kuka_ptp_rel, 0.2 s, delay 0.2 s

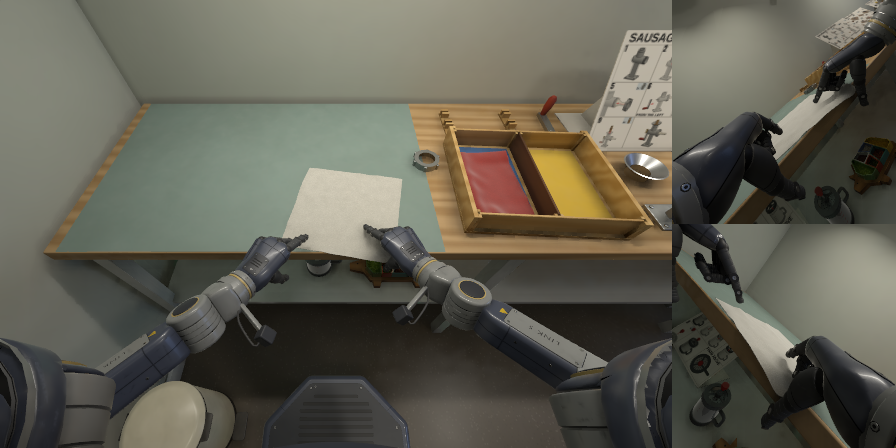R joints 89 47 -132 109 -37 -11 74, 445 -97 849, 49 32 -81, 68 44 59, 67, tips 15 -10 124, 15 101 125, 6 44 74, -10 41 66, -22 39 59. L joints 103 46 -140 118 -22 -11 52, 405 93 871, 49 -32 -81, -68 44 -59, 60, tips 15 4 124, 15 -98 126, 6 -44 74, -10 -40 66, -21 -39 60. Torso joints 582. Base. Head 0 55. Camera 104 0 1432, 57 0 -82, 0 -100 0

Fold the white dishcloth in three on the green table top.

R: PTP_REL {A1 -0.24, A2 1.48, A3 0.13, A4 1.47, A5 1.04, A6 -0.79, A7 0.11}
R: GRIP(55.3)
R: SET_thumb({thumb_x -0.1, thumb_y 5.6, thumb_z -0.3})
R: SET_index({index_x 0.1, index_y -4.7, index_z 0.3})
L: GRIP(59.8)
